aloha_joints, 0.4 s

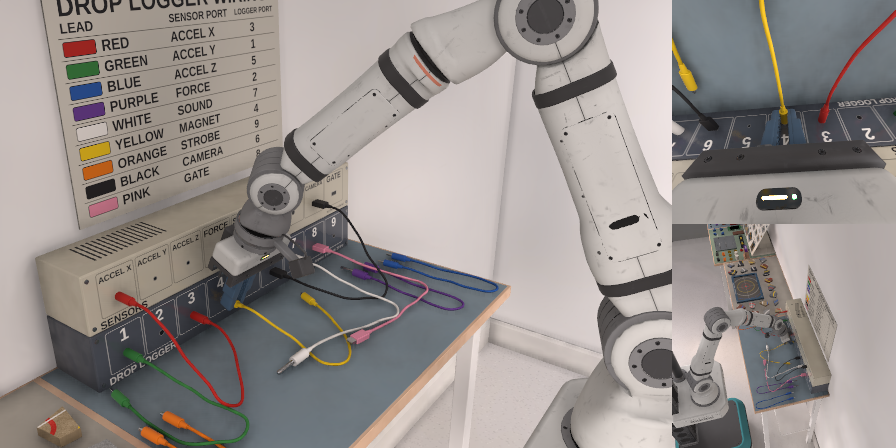R joints -20 19 112 -18 26 35, 598 160 868, 42 0 -91, 0 100 0, 10. Torso joints 350. Camera -14 752 1340, 54 -75 -39, -81 -58 0
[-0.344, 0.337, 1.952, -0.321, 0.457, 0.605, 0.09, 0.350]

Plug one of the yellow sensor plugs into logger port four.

[-0.338, 0.363, 1.917, -0.327, 0.458, 0.602, 0.00, 0.350]
